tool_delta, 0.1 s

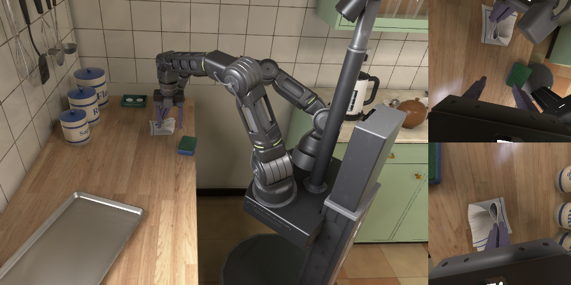R -199 781 1268, -41 91 -7, -90 -42 -15, 3. L -137 701 1097, 1 100 0, 100 -1 5, 70. Camera 824, 3 58 82, 100 -5 0

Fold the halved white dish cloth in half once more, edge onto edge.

R499501516503499500498 L500500500
